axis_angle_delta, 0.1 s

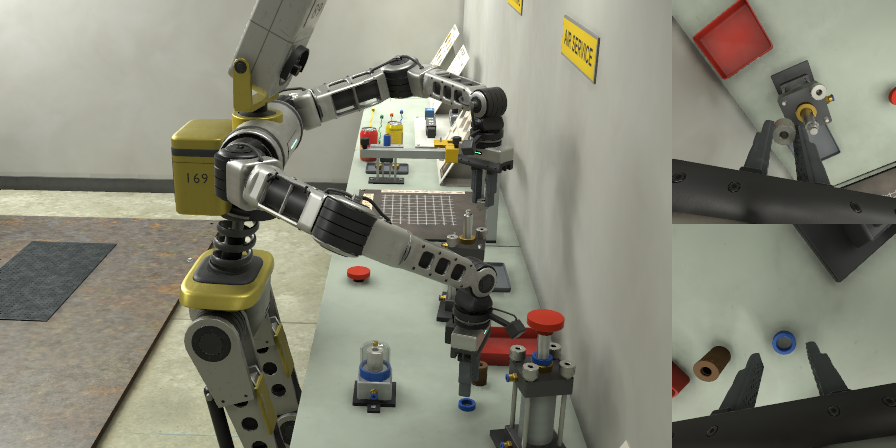R 476 -295 54, 0 0 -100, -28 -96 0, 50. L 508 83 282, 0 0 -100, -75 66 0, 24. Base. Camera 388 -1694 865, -10 93 -34, 99 11 0

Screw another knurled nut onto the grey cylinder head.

right position: 0.0 0.0 0.0
left position: -0.1 -0.2 -2.5; rotation: 0.00 0.00 1.00 22.0; gripper: 0.0
